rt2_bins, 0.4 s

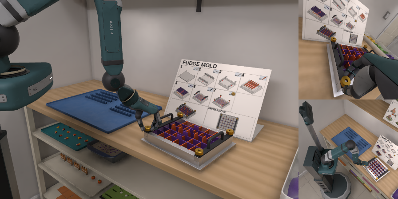R 486 128 915, 1 21 -98, 100 -4 0, 20, tips 5 30 123, 22 65 126, 3 65 125. Base. Camera 437 -696 1309, 6 94 -33, 100 -7 0

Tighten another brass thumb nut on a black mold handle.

0 128 128 128 129 128 127 156 134 122 129 130 131 128 130 133 129 128 128 128
